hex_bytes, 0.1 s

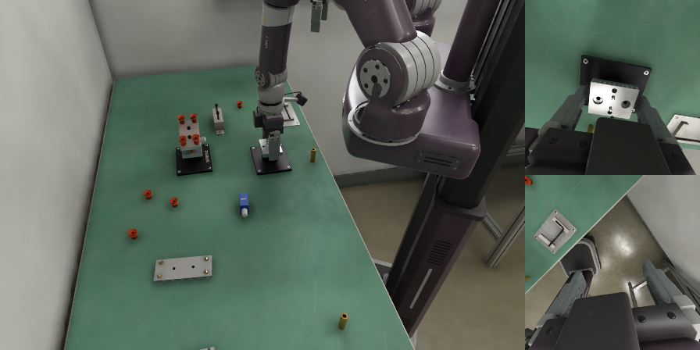R 182 488 1252, 0 100 0, 34 0 94, 94. L 20 682 852, 1 100 0, -19 0 98, 82. Base. Camera 1554, 0 68 73, 100 1 0

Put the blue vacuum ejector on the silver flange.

8008008008008008000008037F578D8047FF81D174800800800
